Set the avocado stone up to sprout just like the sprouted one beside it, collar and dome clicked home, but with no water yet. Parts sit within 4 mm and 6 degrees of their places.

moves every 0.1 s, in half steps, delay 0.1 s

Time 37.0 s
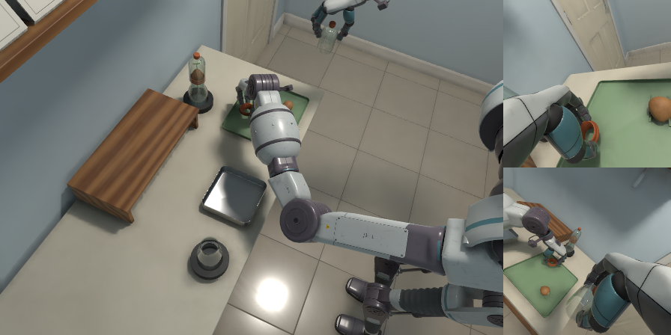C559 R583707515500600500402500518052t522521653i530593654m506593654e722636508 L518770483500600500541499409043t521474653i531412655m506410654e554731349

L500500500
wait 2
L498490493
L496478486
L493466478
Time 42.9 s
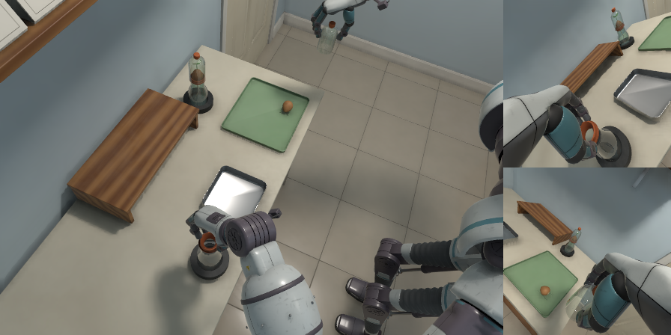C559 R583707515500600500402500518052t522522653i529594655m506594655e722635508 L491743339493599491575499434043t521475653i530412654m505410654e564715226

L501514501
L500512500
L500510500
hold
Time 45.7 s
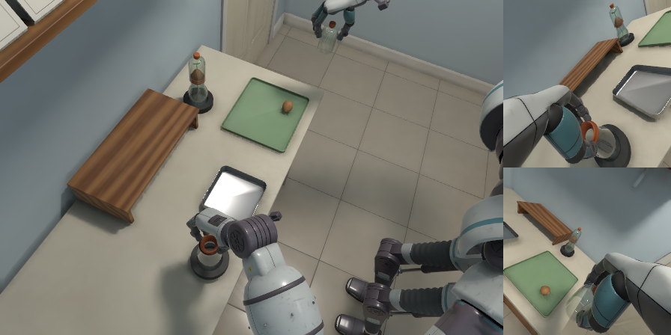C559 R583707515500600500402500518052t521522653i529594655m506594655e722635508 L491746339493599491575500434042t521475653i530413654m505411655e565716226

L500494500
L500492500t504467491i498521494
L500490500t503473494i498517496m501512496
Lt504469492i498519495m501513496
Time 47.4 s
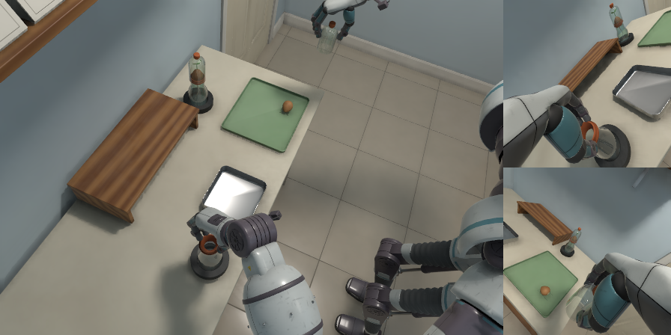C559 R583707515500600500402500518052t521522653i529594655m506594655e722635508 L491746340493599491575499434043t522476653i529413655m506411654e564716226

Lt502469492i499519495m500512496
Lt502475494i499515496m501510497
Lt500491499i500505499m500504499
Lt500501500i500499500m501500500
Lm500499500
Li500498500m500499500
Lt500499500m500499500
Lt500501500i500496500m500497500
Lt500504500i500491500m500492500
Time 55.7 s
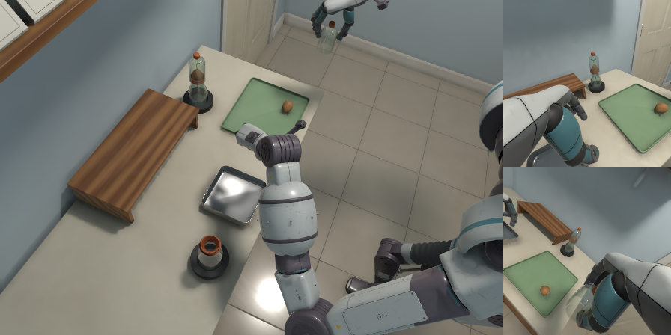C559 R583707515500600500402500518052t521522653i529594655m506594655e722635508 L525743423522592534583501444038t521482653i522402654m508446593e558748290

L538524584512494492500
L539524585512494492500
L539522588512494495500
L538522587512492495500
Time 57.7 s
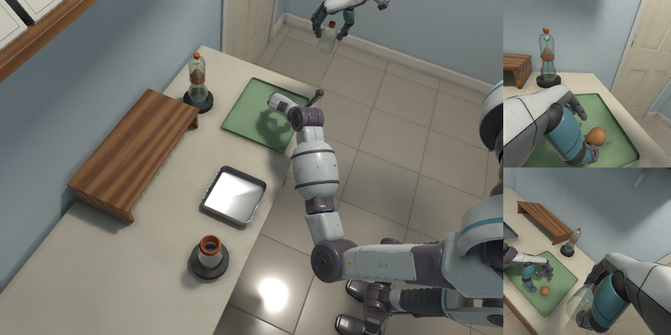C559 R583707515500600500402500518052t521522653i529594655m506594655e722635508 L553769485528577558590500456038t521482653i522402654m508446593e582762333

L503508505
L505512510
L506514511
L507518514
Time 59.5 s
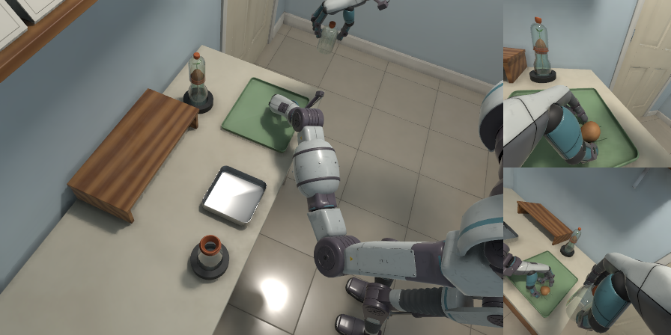C559 R583707515500600500402500518052t521521653i530593655m506593655e722635508 L555776491528577558590500456030t521477653i522407654m508446593e584762336

Lt500496500i500504500
Lt500496500i500504500
Lt500496500i500504500
Lt500496500i500504500
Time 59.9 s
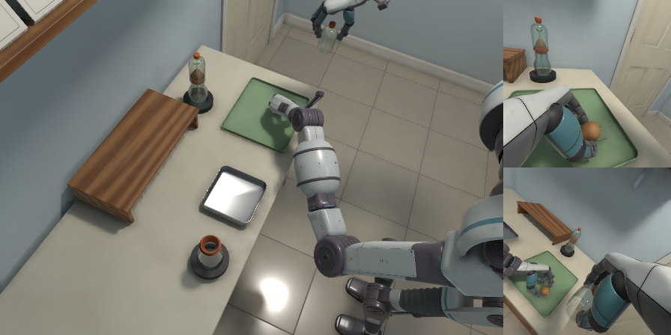C559 R583707515500600500402500518052t522521653i530593655m506593655e722635508 L555776491528577558590500456024t521473653i522412654m508446593e584762336

Lt500496500i500504500
Lt500496500i500504500
Lt500498500i500501500m500500499
Lt501494499i501506499m500500497
L501502501t501490498i502510498m500501496
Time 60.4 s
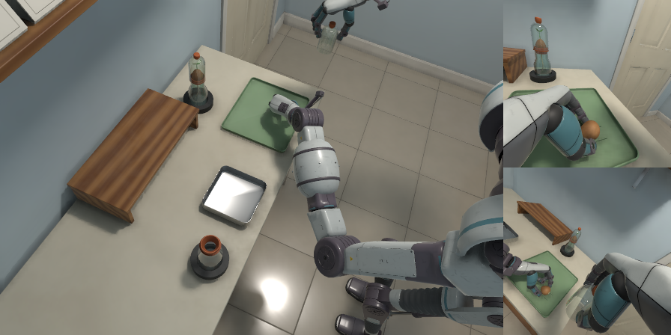C559 R583707515500600500402500518052t522521653i530593655m506593655e722635508 L555776491528577558590500456020t521470654i522414655m508446593e584762336

Lt501489497i502511497m500500496
Lt501487497i502513497m500500496
Lt501487497m500500496
Lt501486497m500500496
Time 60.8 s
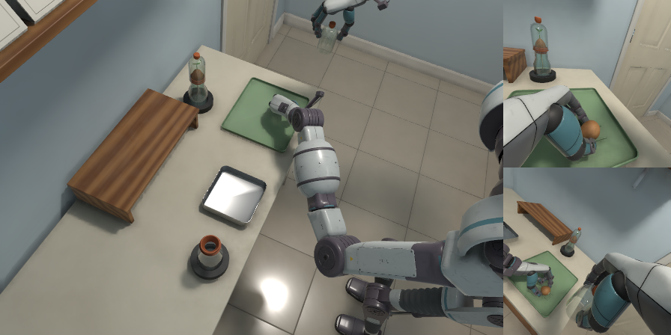C559 R583707515500600500402500518052t522521653i530593655m506593655e722635508 L555777491528577558590500456017t521469653i523416654m508446587e585762336

Lm500500496
Li501513497m500500496
L499496499t502486497m500500496
L500488497t502485497i502514497m500500496
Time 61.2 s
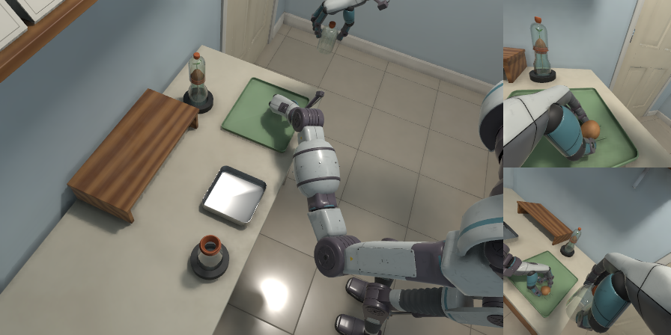C559 R583707515500600500402500518052t522521653i530593655m506593655e722635508 L555777491528577558590500456017t521469653i523416654m508446583e585762336

L500478497m500499497
L498468496
L497458495496502502500t502485496i502515496m500499499
L495452493490504505500t502484496
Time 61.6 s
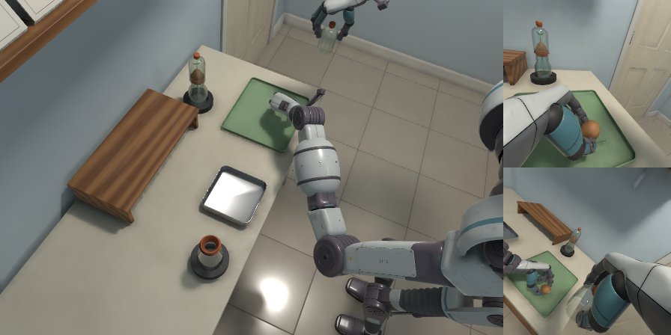C559 R583707515500600500402500518052t522521653i530593655m506593655e722635508 L555772490528577557590500456018t521468653i523416655m508445579e583761337

L493448493488506508500i502516496
L494452492485506508500e459468517
L494454492483506507500e457464518
L494458492482508508500
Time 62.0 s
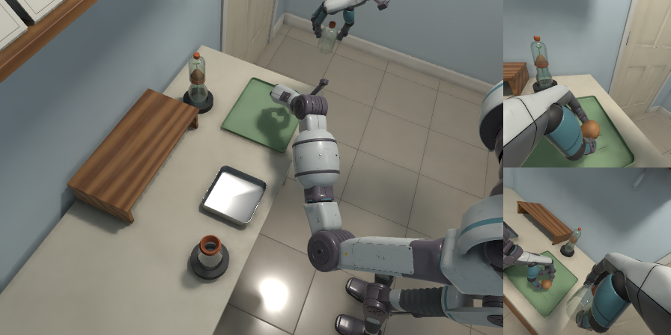C559 R583707515500600500402500518052t522521653i530593655m506593655e722636508 L554761488526584548588500453018t521468653i523416654m508444579e575755340

L495462493485508508500
L495466493486506507500
L497472495489504506500
L497480497492502503500
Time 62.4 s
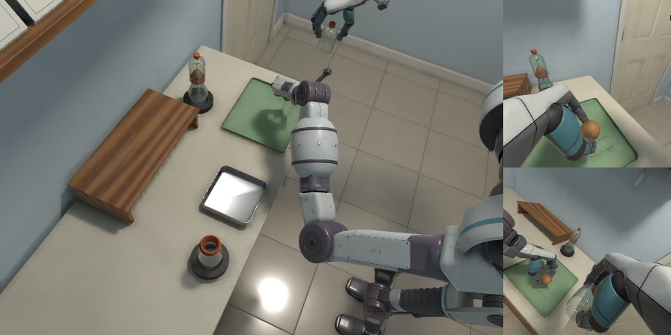C559 R583707515500600500402500518052t522521653i530593655m506593655e722635508 L553754486523589539586500449018t521468653i523416654m508444579e570749344

L497488497495502503500
hold
hold
hold
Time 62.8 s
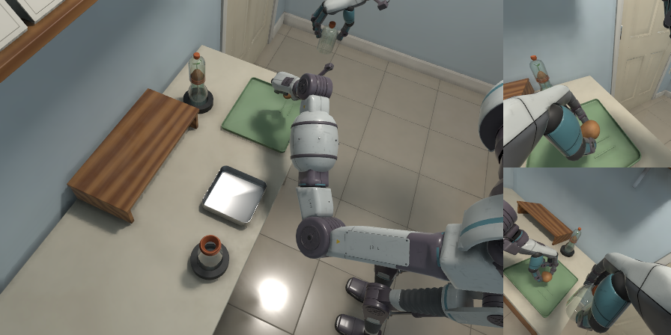C559 R583707515500600500402500518052t522521653i530593655m506593655e722636508 L552752486522591536585500448018t521468653i523416654m508444579e569748345

L498498490497502503500
L493496478496504507500
L486492464494506510500
L481492452492508515500
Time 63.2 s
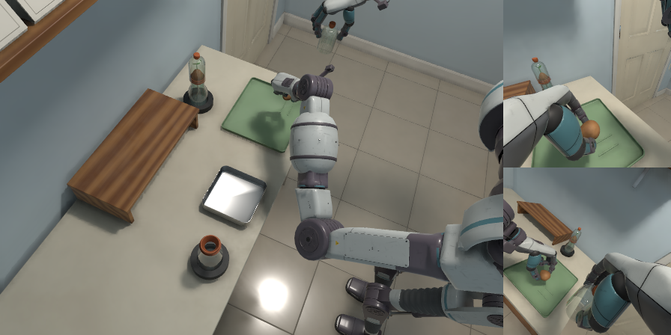C559 R583707515500600500402500518052t522521653i530593655m506593655e722636508 L551752481519593533584502446018t521468653i523416654m508444579e567748342

L475488438488512519500e459484450
L472488429486514522500e454480440
L468484424487514523500e456478438
L473488422487514523500e459480435
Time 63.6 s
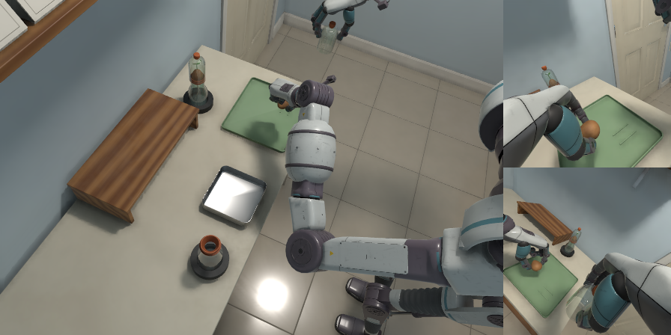C559 R582707515500600500402500518052t522521653i530593655m506593655e722635508 L545749467506597524578511438018t521468653i523416654m508444579e558744330

L470488423484514524500
L468488424484514524500
L468488424484514524500
L470488423486514525500e466472430
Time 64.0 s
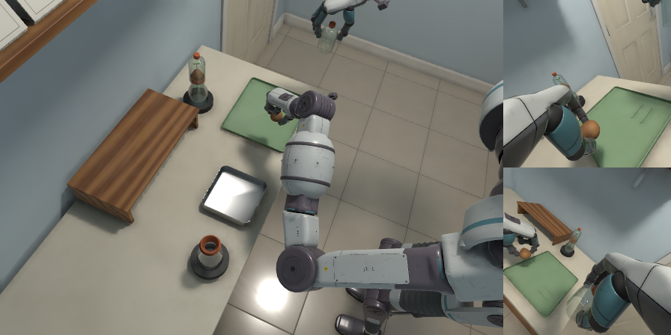C559 R583707515500600500402500518052t522521653i530593655m506593655e722636508 L538747450490598514569517429018t521468653i523416654m508444579e551740316

L470488423487514523500e467470428
L471490421486512522500e471470427
L473490422484512524500e476470428
L471488424486514525500e478466425
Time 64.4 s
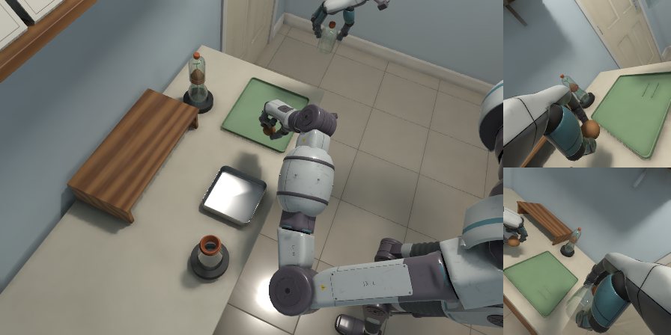C559 R582706515500600500402500518052t522521653i530593655m506593655e722636508 L531744433473596507558522421018t521468653i523416654m508444579e545734300

L471490424484514524500e481466422
L471488421486514522500e485466420
L471488421486514522500e489466418
L471490421486514525500e493464417
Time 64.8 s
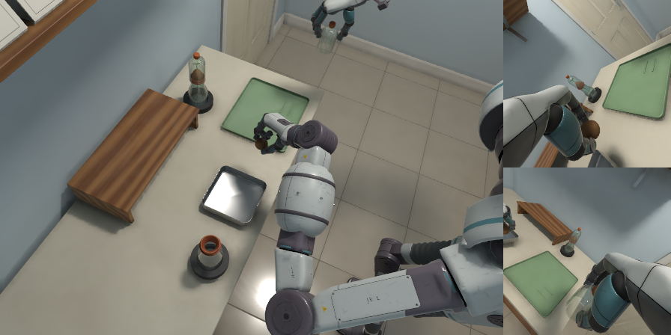C559 R583707515500600500402500518052t522521653i530593655m506593655e722636508 L524742417457590501545522414018t521468653i523416654m508444579e542727283

L471490421486512525500e496462417
L471490421487512523500e500460415
L473492422486514522500e506460412
L471490421484514524500e510458413
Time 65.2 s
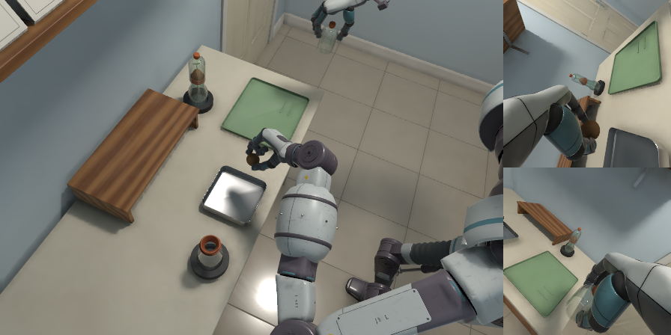C559 R583707515500600500402500518052t522521653i530593655m506593655e722636508 L517739398439579497531520407018t521468653i523416654m508444579e542719264

L471492421486512525500e514456411
L471492421487512523500
L471492421487514523500
L470492420486514525500
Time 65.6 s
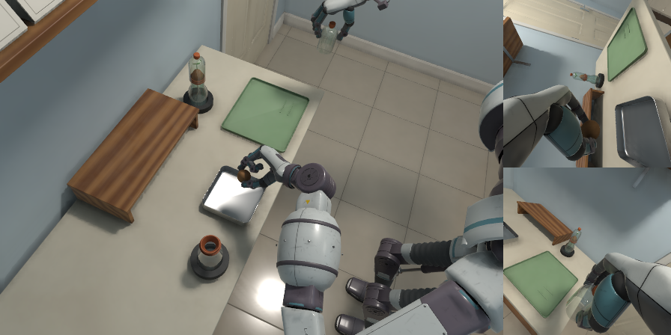C559 R583707515500600500402500518052t522521653i530593655m506593655e722636508 L511737384427568497520516403018t521468653i523416654m508444579e546710245

L470494420486514525500
L467492420486514525500
L467492420487512523500e540442418
L470492420487512523500
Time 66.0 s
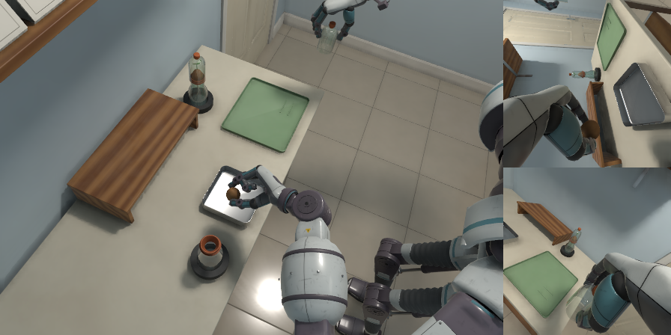C559 R583707515500600500402500518052t522521653i530593655m506593655e722636508 L504735367416554498508509401018t521468653i523416654m508444579e554699227

L468492418486512522500
L467494417487512521500
L464496417492508515500
L467500420496506507500
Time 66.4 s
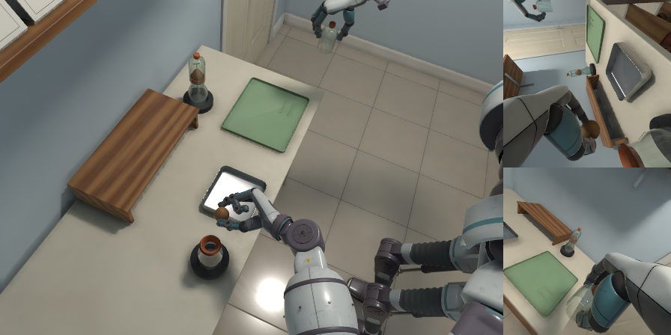C559 R583707515500600500402500518052t522521653i530593655m506593655e722636508 L496733348409540502499501400018t521468653i523416654m508444579e565687212

L470506431497502503500
L474514445499500501500
L485522468
L495524488
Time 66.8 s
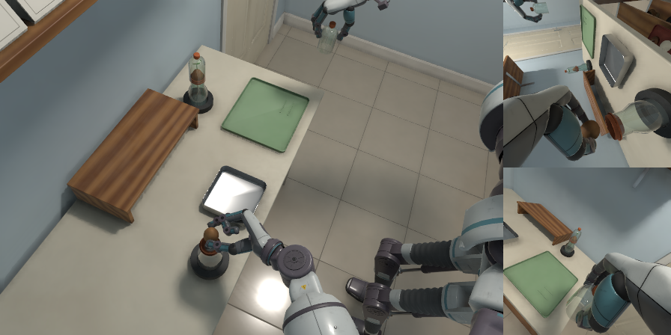C559 R583707515500600500402500518052t522521653i530593655m506593655e722636508 L492736338408540502498500400018t521468653i523416654m508444579e572681205

L500518497
hold
L500500500
Lt503484496
hold
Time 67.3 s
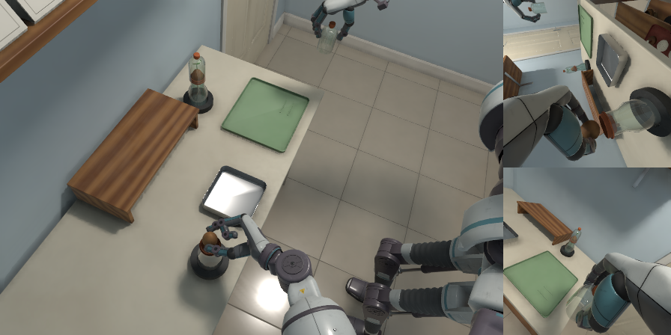C559 R583707515500600500402500518052t522521653i530593655m506593655e722635508 L492738338408540502498500400018t521468653i523416654m508444579e572681205

L500502500
L500504500
L500508500501500501500
L501510501
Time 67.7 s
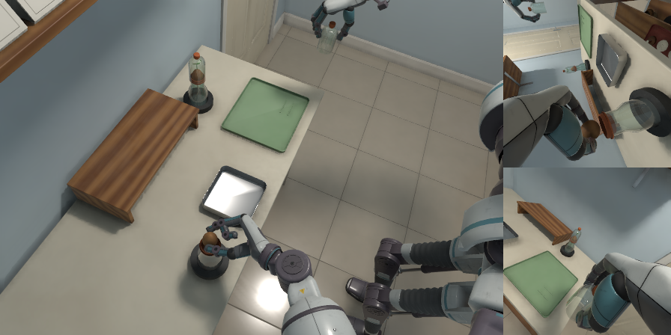C559 R583707515500600500402500518052t522521653i530593655m506593655e722635508 L491738338408540502498500400018t522468653i523416654m508444579e572682206

L503514500500500503500
L501516499500500503500
L500518500
L500516500
